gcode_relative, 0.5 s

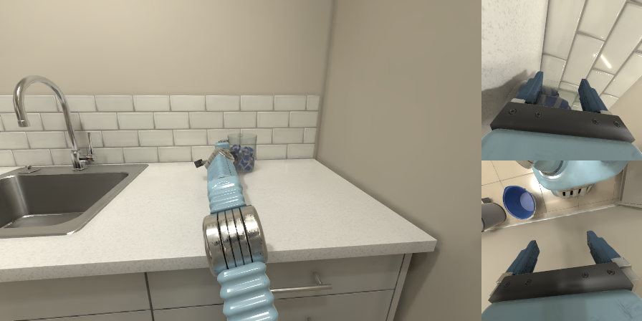R 312 -137 942, 0 0 -100, 0 100 0, 94. L -9 928 987, 10 99 -10, -7 11 99, 70. Camera -21 95 1201, 9 95 -29, 100 -9 0

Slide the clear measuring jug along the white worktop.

T1 G91 G1 X0.0 Y-0.1 Z0.0
T2 G91 G1 X49.4 Y-23.8 Z0.9 A0.0 B0.0 C0.3 S70.0
